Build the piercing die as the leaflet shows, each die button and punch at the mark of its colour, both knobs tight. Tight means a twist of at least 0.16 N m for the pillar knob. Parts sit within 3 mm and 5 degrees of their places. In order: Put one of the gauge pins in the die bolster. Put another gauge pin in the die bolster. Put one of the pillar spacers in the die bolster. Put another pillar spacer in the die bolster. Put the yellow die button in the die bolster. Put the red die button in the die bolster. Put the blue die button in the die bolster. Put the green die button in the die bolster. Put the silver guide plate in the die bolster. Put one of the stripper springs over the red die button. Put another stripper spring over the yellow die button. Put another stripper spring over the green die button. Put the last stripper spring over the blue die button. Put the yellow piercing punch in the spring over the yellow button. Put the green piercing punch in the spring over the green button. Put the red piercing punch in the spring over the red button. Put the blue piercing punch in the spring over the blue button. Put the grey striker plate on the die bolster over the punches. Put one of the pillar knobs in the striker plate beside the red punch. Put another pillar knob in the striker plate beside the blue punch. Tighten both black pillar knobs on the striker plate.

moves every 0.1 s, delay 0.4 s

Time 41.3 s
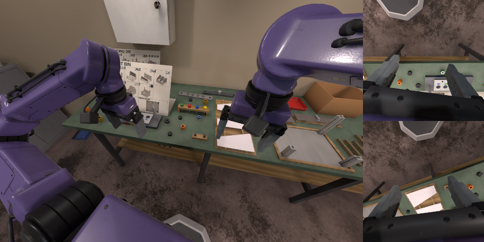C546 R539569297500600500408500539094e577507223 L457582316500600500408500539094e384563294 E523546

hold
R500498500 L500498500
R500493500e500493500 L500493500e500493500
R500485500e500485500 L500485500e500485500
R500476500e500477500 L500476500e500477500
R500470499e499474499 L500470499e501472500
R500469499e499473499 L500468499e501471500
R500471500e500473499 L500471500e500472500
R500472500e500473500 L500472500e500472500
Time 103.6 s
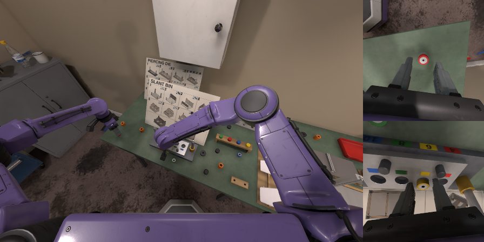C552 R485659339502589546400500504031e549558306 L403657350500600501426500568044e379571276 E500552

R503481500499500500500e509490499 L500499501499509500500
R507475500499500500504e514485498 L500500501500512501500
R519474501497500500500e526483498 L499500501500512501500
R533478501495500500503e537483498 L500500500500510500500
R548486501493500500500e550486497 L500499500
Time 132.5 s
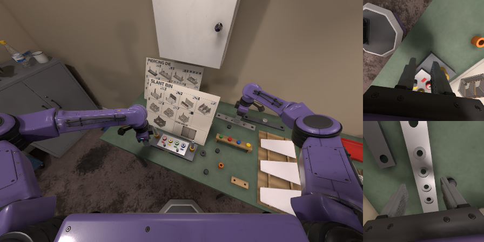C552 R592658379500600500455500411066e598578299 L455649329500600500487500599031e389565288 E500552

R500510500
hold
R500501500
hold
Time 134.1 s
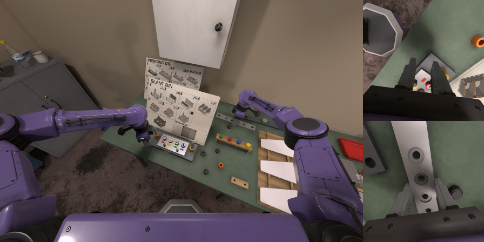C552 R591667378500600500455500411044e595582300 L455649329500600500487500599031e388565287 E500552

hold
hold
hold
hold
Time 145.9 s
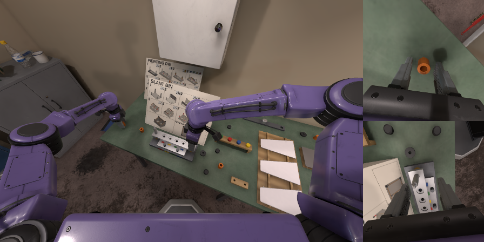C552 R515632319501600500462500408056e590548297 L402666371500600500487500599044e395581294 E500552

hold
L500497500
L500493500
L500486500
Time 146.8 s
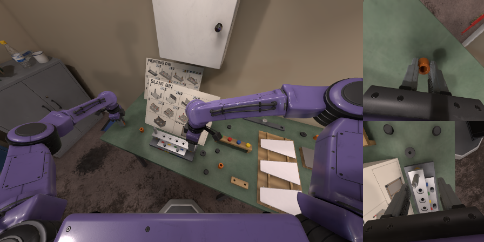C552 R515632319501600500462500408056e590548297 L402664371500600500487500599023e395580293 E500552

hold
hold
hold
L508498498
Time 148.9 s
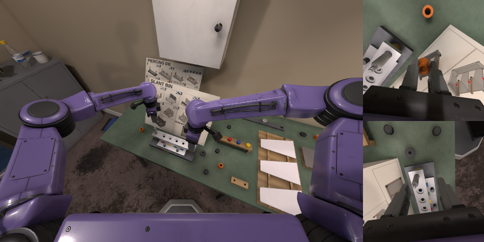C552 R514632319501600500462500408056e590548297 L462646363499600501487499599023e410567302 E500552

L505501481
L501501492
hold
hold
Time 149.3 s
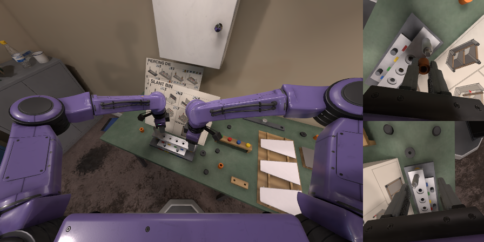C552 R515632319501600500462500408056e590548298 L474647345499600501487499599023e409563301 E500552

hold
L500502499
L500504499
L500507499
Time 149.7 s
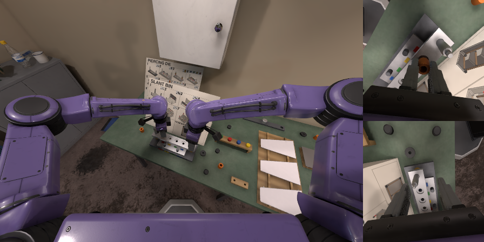C552 R515632319501600500462500408056e590548297 L475647340499600500487500599023e408562301 E500552

L500508500500500499500
L500508500
L500506500
hold
L501501500
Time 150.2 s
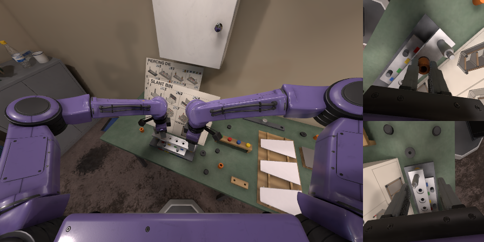C552 R515632319501600500462500408056e590548297 L475648340499600500487500599023e408563301 E500552

hold
hold
L500501500500500500515
L500501500500500500507
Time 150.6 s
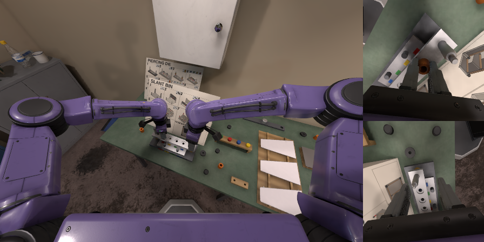C552 R515632319501600500462500408056e590548298 L475651340500600500487500599023e408564301 E500552

hold
hold
L500497500
L500492500
L500483500
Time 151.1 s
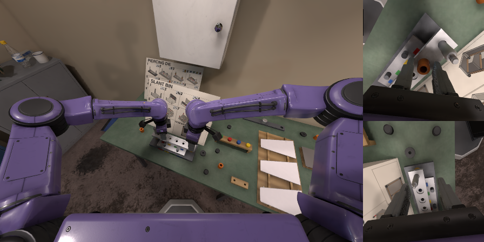C552 R515632319501600500462500408056e590548297 L475651340500600500487500599036e409564301 E500552

L499472500
L494461501500500500505e491483492
L487454502e486481488
L475459506500500500505e480485485
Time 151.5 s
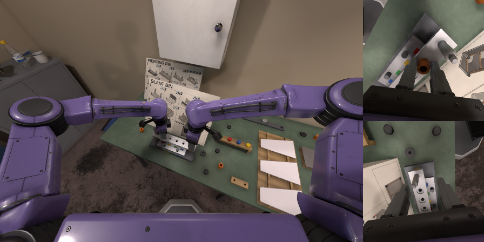C552 R515632319501600500462500408056e590548297 L475650340500600500487500599030e408564301 E500552

L463473511e476494484
L454495517499501500504
L450517522
L451534525
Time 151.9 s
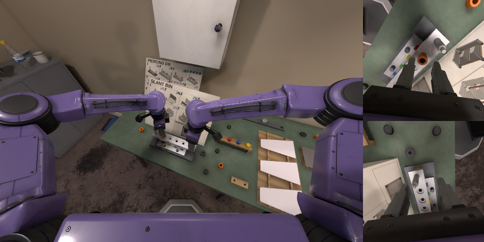C552 R514632319500600500462500408056e590548297 L473639341500600500487500599035e405558299 E500552

L453543527
L456546527e493527500
L457545526e496529502
L463539523
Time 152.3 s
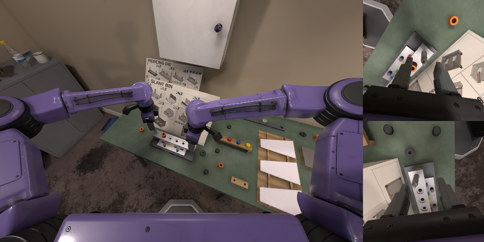C552 R515632319500600500462500408056e590548298 L460634346501600500488500599044e398558294 E500552

L471530517
L482519511
hold
hold
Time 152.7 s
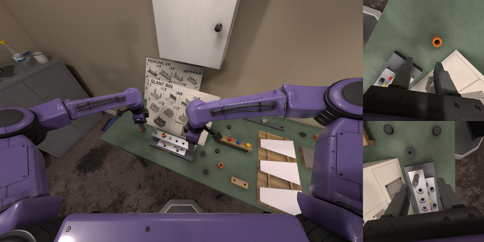C552 R514632319500600500462500408056e590548298 L444649355501600499488501599044e395567293 E500552

hold
L500500500
hold
hold
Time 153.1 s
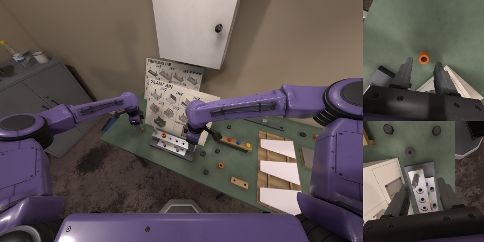C552 R515633319501600500462500408056e590548298 L436657359501600499488501599044e395572294 E500552

L500504500
L500510500
L500519500
L500524500
L501522500501500500500
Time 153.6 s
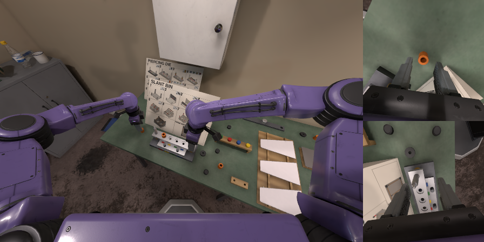C552 R515632319501600500462500408056e590548298 L436657360500600500488500599044e395572294 E500552

L500516500
L501508500
hold
hold
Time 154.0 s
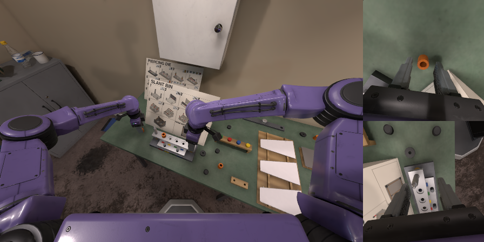C552 R515632319501600500462500408056e590548298 L436664360500600499488501599044e396574295 E500552

hold
L500500500500500500460
L500500500500500500460
L499500500500500500477
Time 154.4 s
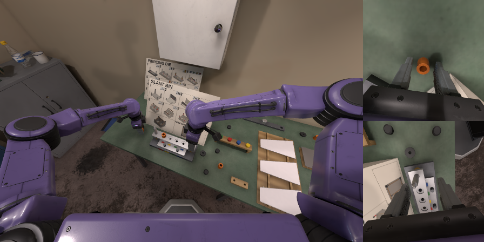C552 R515632319501600500462500408056e590548298 L436667360500600500488500599044e397576295 E500552

hold
L500499500
L500495500
L500489500
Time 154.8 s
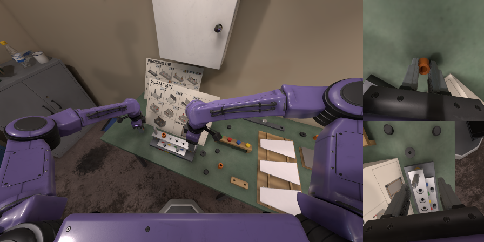C552 R515632319501600500462500408056e590548298 L436667360500600500488500599022e397576295 E500552

L500482500e495494496
L500477500e494492495
L500477500
L500482499
L500489500
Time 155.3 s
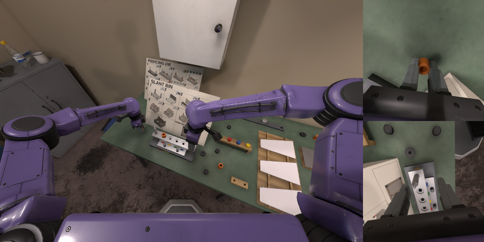C552 R515632319501600500462500408056e590548298 L436665360500600501488500599022e396575295 E500552

hold
hold
hold
L507498501
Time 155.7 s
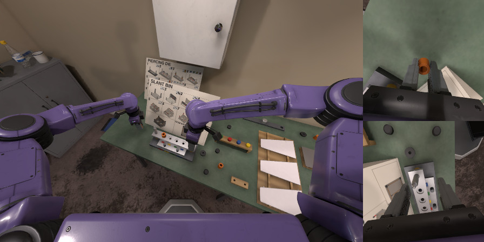C552 R515632319501600500462500408056e590548298 L436657360500600501488499599022e395572294 E500552

L515495503
L531489506
L544485507e525494516
L554482504e529492517
L558481498e529493516
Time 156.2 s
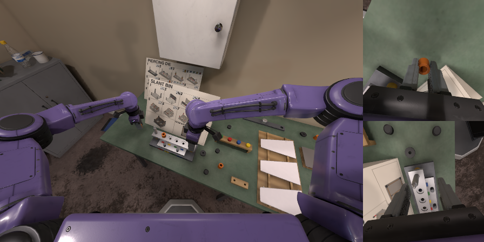C552 R515632319501600500462500408056e590548297 L437656360500600500488500599022e395571294 E500552

L558479489
L556479481
L551480472500500500500
L547482465e514483503
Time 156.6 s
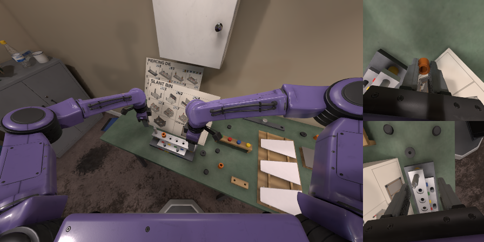C552 R515632319501600500462500408056e590548297 L449652362500600500488500599022e402569299 E500552

L542486458e510484501
L536493454e507487500
L527504458e505494501
L519514466e505500502
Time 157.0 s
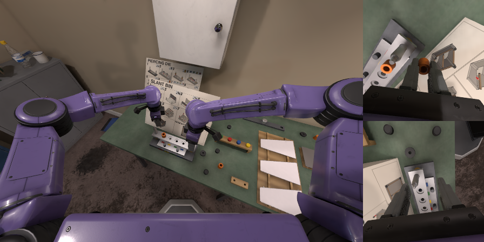C552 R515632319501600500462500408056e590548298 L468645357500600501488499599022e411564302 E500552

L510517479e504506503
L505515489
L501509497
L500504499
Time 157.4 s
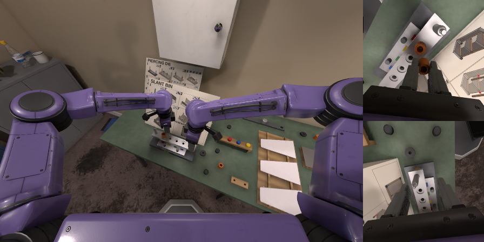C552 R514632319501600500462500408056e590548298 L481642342500600501488499599022e413559303 E500552

hold
hold
L500502500
L500504500
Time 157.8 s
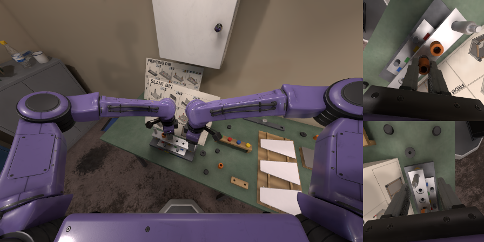C552 R515632319501600500462500408056e590548297 L484647337500600500488500599022e414561303 E500552

L500507500
L500508500
L500508500
L500506499
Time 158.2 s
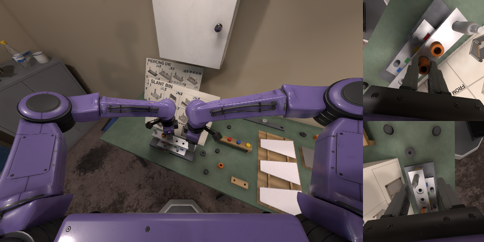C552 R515632319501600500462500408056e590548298 L484648337500600500488500599022e414562303 E500552

hold
hold
L500500500
hold
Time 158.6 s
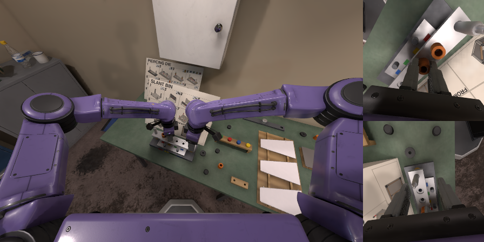C552 R515632319501600500462500408056e590548298 L484651337500600500488500599022e415563304 E500552

hold
L500500500500500500515
L500500500500500500508
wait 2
R503497499 L500498500
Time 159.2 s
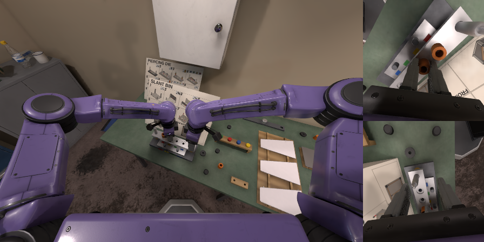C552 R515632319501600500462500408056e590548298 L484651337500600500488500599022e415563304 E500552

R507492497 L500493500
R516482495 L500485500
R527470492e529490478 L500476499e496489496
R536459490e538488470 L502472493500499500500e496487495
R542453489e541489463 L505474484e496485495
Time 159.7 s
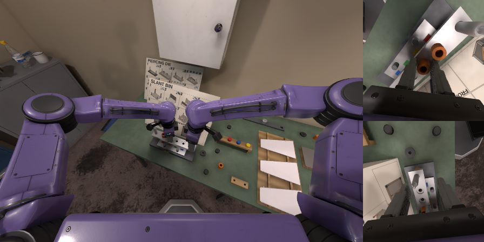C552 R515632319501600500462500408056e591548297 L484651336500600500488500599030e415563304 E500552

R544451488e540489460 L509486472500498501500e499487496
R544451488e538493458 L513501459500497500500e503491499
R543452488 L515516451500497500500e507498502
R543453489 L516526447499497500500e512503505
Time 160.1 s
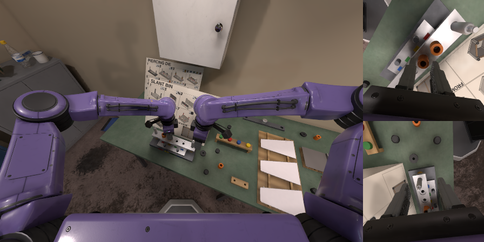C552 R523623317500600500462500408056e599545291 L484644336500600500488500599030e414559302 E500552

R537459491 L515532448499497500500e516506507
R529468493 L515532450499497500500e519508508
R518480496 L512528457500497500500e519508507
R508490498 L509521468
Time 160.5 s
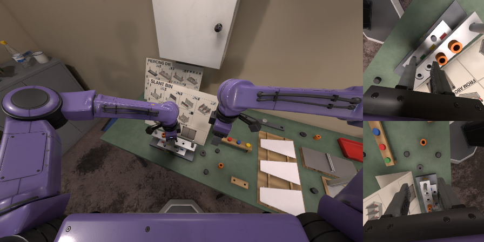C552 R537607313500600501462501408056e613542277 L488643324500600501485499599030e414556302 E500552

L505513480
R500499500 L502507490
L501502496
hold
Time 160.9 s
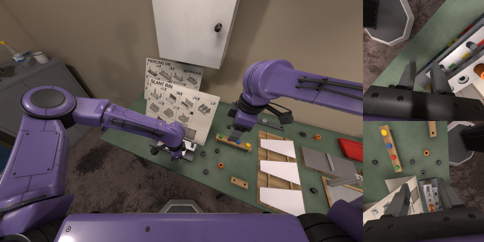C552 R548595310500600501462500408056e620543267 L493653307500600500481499598030e420558304 E500552

hold
hold
hold
B494500500
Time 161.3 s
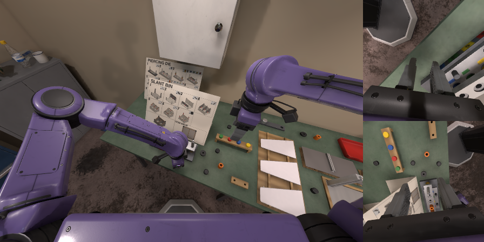C552 R549594310500600500462500408056e620542266 L495656302500600501480499598030e423559305 E500552

B484500500
B472500500
B462500501
B452500502
B444500501
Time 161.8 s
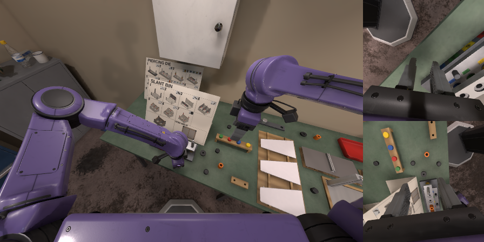C552 R549594310501600500462500408056e620542265 L495656302500600500480500598030e423559304 E500552

B437500501
B433500500
B432500500
B432500500
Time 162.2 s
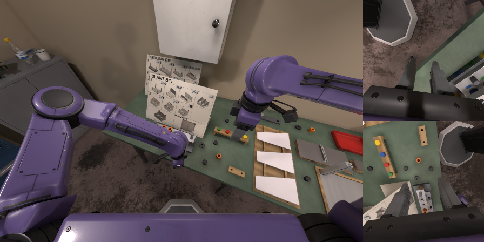C552 R549594310501600500462500408056e620542266 L495656302500600500480500598030e423559305 E500552

B434500500
B439500500
B446500500
B454500500
